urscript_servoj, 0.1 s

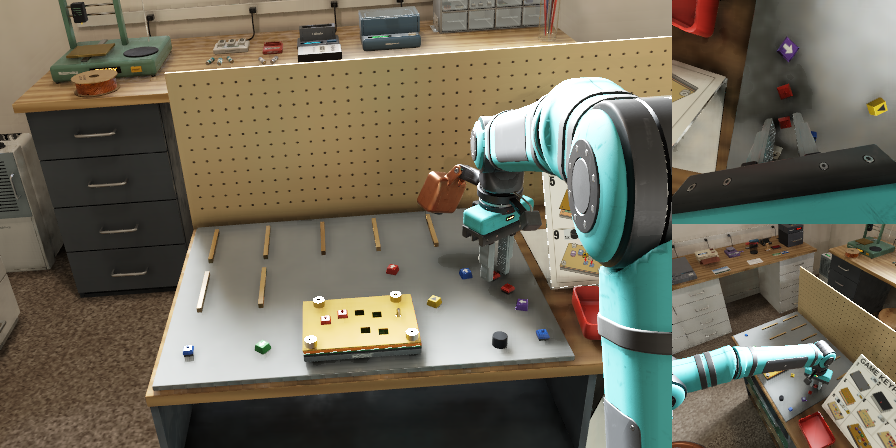R joints 25 20 94 0 66 -34, 759 -323 769, 0 1 -100, -16 99 1, 26. Base. Camera -30 287 1412, 81 -34 -49, -42 -91 -6
servoj([0.4354, 0.3545, 1.6417, 0.0076, 1.1436, -0.5947])
rq_move(194)
set_base([0.000, 0.000, 0.0000])

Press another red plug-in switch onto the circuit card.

servoj([0.4336, 0.3530, 1.6447, 0.0027, 1.1363, -0.5821])
rq_move(210)
